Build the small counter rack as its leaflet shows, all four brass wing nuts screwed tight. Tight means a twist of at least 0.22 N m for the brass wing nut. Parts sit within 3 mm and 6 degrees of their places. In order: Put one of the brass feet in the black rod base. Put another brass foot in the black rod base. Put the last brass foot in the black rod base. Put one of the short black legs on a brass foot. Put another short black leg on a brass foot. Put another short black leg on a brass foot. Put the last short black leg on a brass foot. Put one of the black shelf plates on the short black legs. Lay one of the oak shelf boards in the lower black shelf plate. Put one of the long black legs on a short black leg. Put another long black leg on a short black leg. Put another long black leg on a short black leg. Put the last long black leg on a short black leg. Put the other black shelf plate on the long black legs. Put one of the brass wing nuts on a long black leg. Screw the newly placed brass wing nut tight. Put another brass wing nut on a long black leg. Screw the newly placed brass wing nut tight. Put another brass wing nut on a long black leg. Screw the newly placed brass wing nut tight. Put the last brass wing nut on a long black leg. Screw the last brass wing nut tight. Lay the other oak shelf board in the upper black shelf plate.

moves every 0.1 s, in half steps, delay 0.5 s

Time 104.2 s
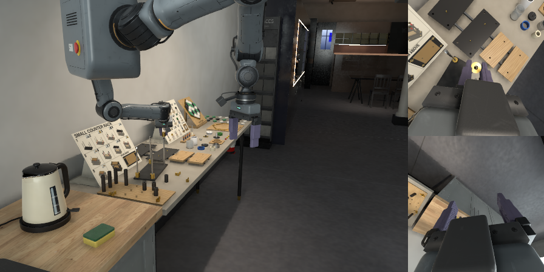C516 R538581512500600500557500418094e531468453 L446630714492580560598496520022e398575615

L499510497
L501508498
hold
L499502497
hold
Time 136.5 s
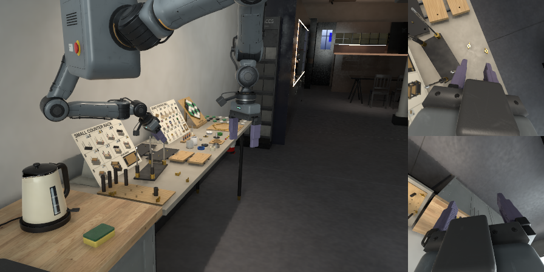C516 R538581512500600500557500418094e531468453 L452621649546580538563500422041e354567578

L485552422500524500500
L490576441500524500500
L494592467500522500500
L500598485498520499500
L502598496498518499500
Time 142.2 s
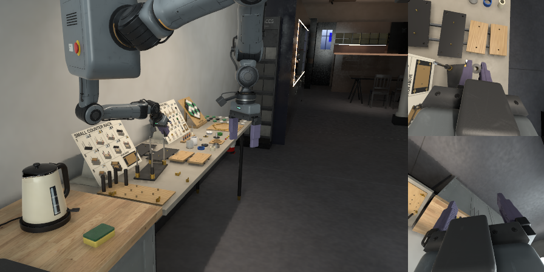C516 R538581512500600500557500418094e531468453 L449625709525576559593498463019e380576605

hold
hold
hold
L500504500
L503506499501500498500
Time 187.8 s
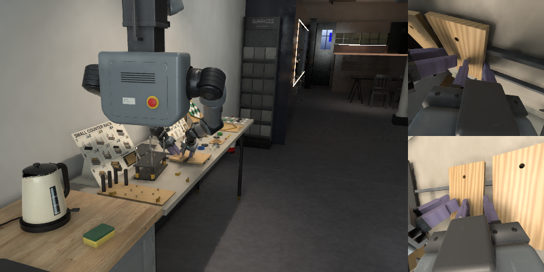C516 R478673746482581556593533482035e514594637 L462673753554580526422535552034e397578675

R471442503504498506500 L529446484497508492500
R470424500504502506500 L529428482497512492500
R468412497503504508500 L528416479496514494500
R468406497505504509500 L528410479497516492500
R471406496505506509500 L528408479497518492500
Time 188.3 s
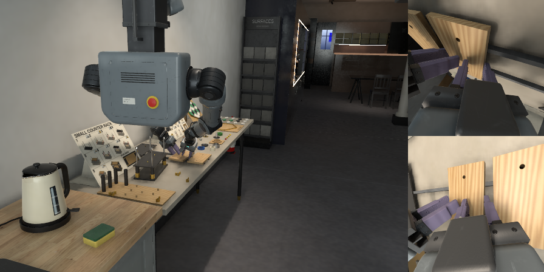C516 R477671747484582555593531481037e514594637 L462671753552581528421533551037e393576676

R470406494503506508500 L527410477495518491500
R469406496504504506500 L527410477495516491500
R471406496506504507500 L527412477496516494500
R471408496506506507500 L527412477496516494500
R475422498506504507500 L529426478495516491500
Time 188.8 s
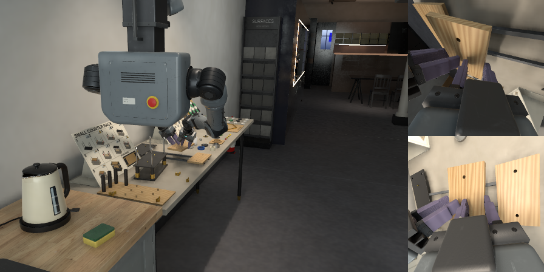C516 R477654745488582556592531475038e520597634 L462653752552581526423532555037e383567679

R474438500505502509500 L526442479495514491500
R476458501 L528464479
R477476503 L528480481
R478488506
hold
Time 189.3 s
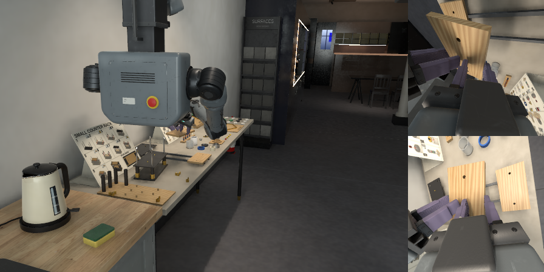C516 R475631742493582557589531466038e518599633 L462630750554582520429531563038e376554681

hold
B497498503
B488494512
B476488524
B465481517
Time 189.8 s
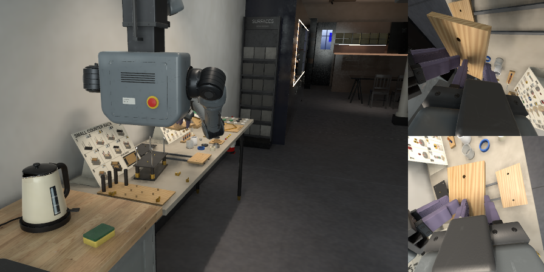C516 R475622740494582557588531464038e516599633 L461621749555582518431532565038e374549682

B455477505
B449475498
B447474499
R474492504506496507500 B447474500
B451475500
B458479500
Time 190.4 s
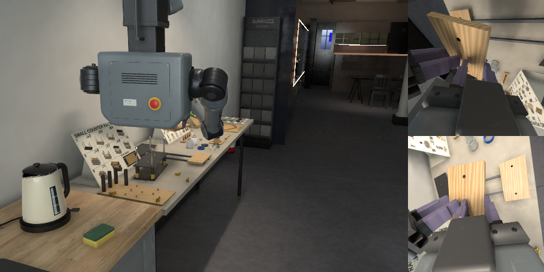C516 R469622732491582557589532468038e515598626 L455621740554582521428532561037e372549668

B468484500
B479490500
R476490511 B491496500
hold
hold
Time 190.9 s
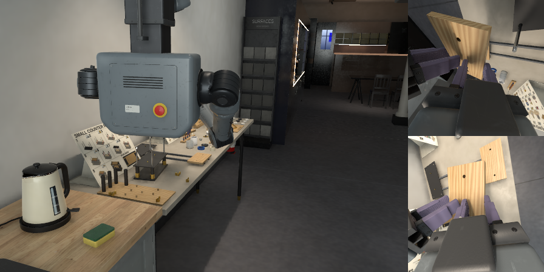C516 R479622700492582557589531467038e525599595 L465622708554582521428532562038e381549638

hold
hold
hold
L529498484
hold
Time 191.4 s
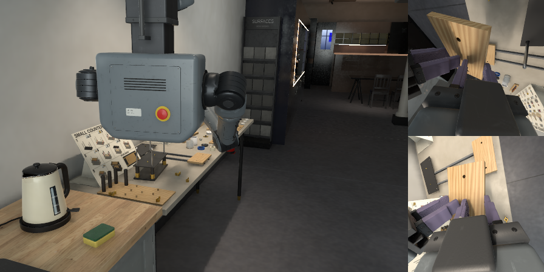C516 R482622690492582557589531467038e528598585 L468621698554582521428532562038e384549627

hold
B499504500
B496515500
B493528500
B491536500
B491534500
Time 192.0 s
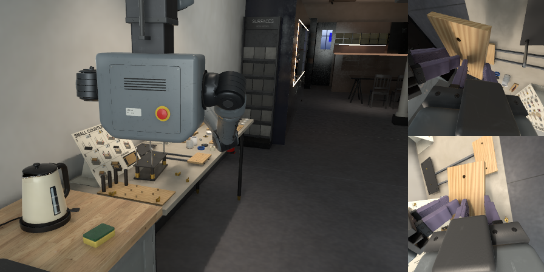C516 R482622690492582557589531467038e528598585 L468621698554582521428532562038e384549627

B494522500
hold
hold
hold
hold
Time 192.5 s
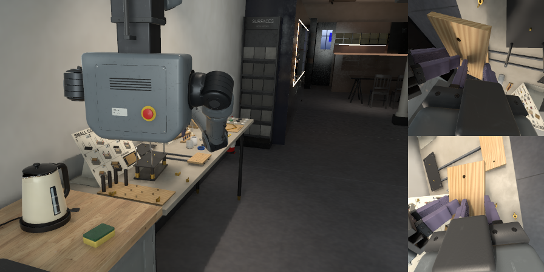C516 R469622689492582557589531467038e517598584 L455621697554582521428532562038e374549626

hold
hold
hold
hold
B499502500
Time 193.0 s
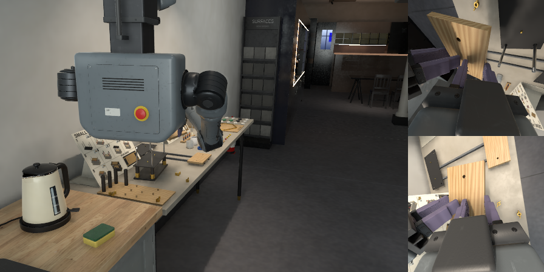C516 R466622689492582557589531467038e511598584 L452621697554582521428532562038e368549626

B494507500
B489513500
B488516500
B491512500
hold
hold
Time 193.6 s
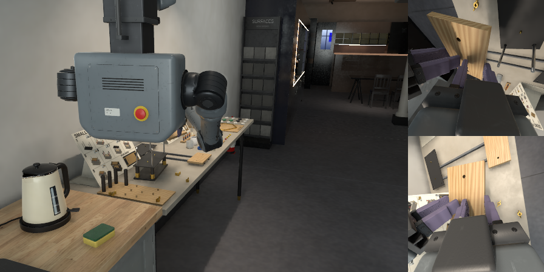C516 R466622689492582557589531467038e511598584 L452621697554582521428532562038e368549626

hold
hold
hold
hold
hold
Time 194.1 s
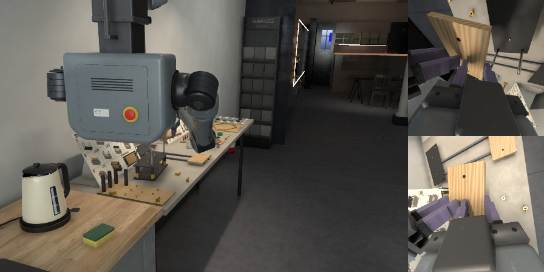C516 R458622685492582557589531467038e504598580 L445621693554582521428532562038e361549622

B498503500
B490512500
B480523500
B472532500
B471533500
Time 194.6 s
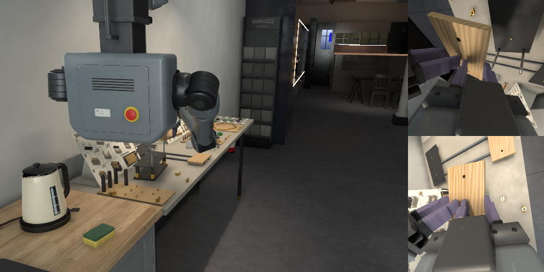C516 R459622685492582557589531467038e505598580 L446621693554582521428532562038e361549622

B477527500
B488515500
hold
hold
hold
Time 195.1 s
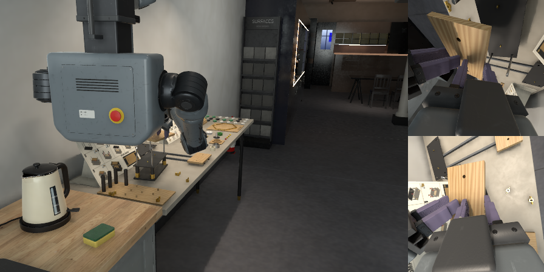C516 R447622678492582557589531467038e495598574 L433621686554582521428532562038e351549616

hold
hold
hold
hold
R477490514504488506500 L526498489495500491500
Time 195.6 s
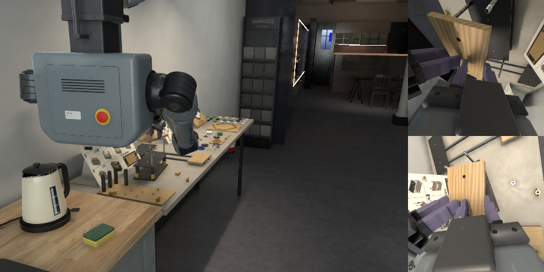C516 R441622675492582557589531467038e486598569 L427621683554582521428532562038e343549611

R475488528505474504500 L522496500496488490500
R475484539505466504500 L518492508497478488500
R475484539503464503500 L518492508497474488500
R474490535503466503500 L519496506497476488500
R473496532503466503500 L522500505497476488500
R472512525502472505500 L523514501498482490500
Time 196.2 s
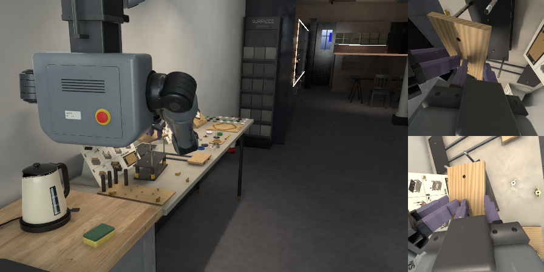C516 R441622675491582556590531469038e486598570 L427621683554582521427532560038e343550611

R472530519502484505500 L525532502498494490500
R474546511 L527546498
R474552504503494508500 L528552495499504491500
R478554501 L530552491
R478554501 L531552489
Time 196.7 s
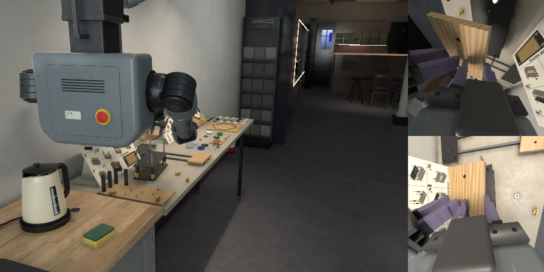C516 R440621684479583551596528495038e485588578 L424622688549580535415536538037e340553610

R476554501 L530552491
R473552502 L529552493
R474550500 L530548491
R474542500 L530542491
R474530500 L532530492
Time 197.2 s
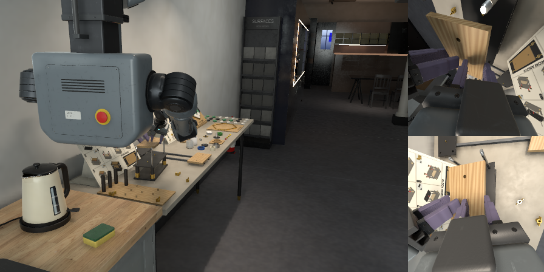C516 R439634687476583550596527501037e485587579 L424635690548580537413537533037e343560610

R473516502 L532516492
L532504492
R473496502
hold
hold
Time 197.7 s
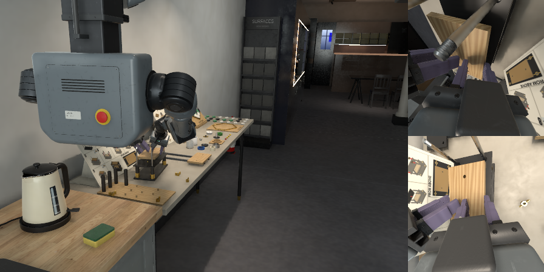C516 R439650686476583550596527500037e483588578 L424650689548580537413537533037e348568608

hold
R471496501503496508500 L532494492501506494500
R471498503504496510500 L531496494502508496500
R471500503503496512500 L531498494
R471500503 L532500492
R471500503503496508500 L533502490
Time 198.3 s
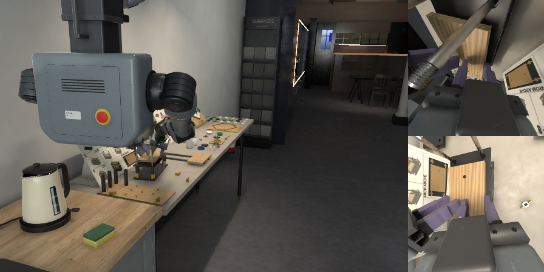C516 R439652687476583550596527500037e482588578 L424653690548580537413537533037e348569608

R471500501 L533502490
R471498501 L534500491
hold
hold
hold
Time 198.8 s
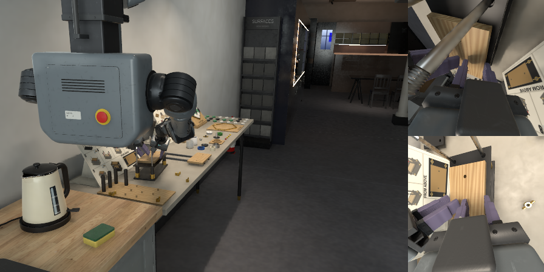C516 R439654687475583551596529500038e482588578 L423654690546580538413534534037e349568608

R474494500 L530496491
R478494500 L527496492
R486494498 L518496493
R494494498 L510496496
R502494496 L503496497
R508490497 L496492500
R510472498 L491474501
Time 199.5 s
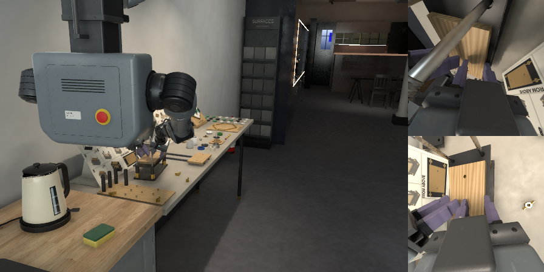C516 R439655687475582551596529500037e481588578 L423655690546580538413534534037e350569608

R512452498 L490450502
R506428501 L494426504
R504414502 L497412501
R502408501 L498410499
R502414501 L498418499
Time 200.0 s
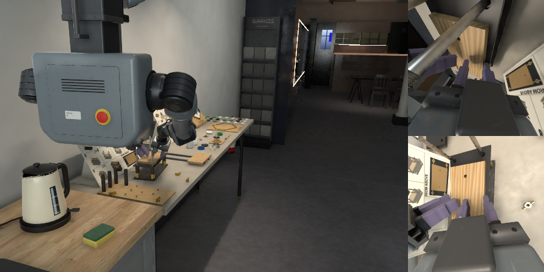C516 R440653686471581551595532502034e484590576 L423654690550579536415538536033e348569608

R500436500 L500438500
R499458502 L499458502
R500478500 L500480500
R500492500 L500494500
hold
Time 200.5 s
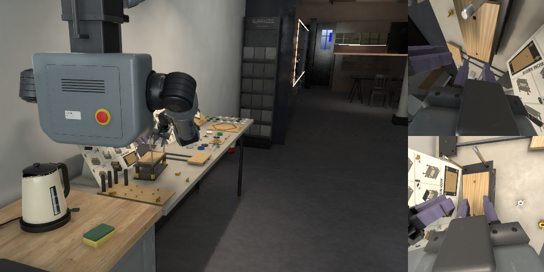C516 R442634686471581552595532502034e487590576 L421634690550578537415538536033e340560609

hold
hold
hold
hold
L503500499
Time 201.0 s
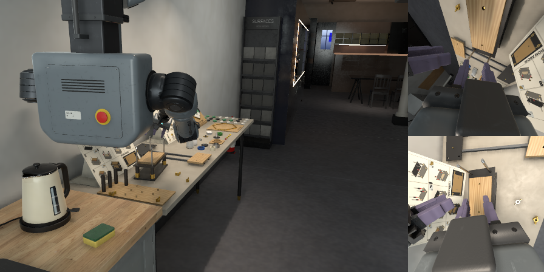C516 R442623686471581551595532502034e487588578 L421624690550579536415538536033e338555609

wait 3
R500496500e504492502 L500496500
R500486500e504482502 L500486500e500482500
R502470501e502468501 L499470502e500468500
R500456500e502458501 L499456502e500456500
R500446500e499454502 L500448500e499452502
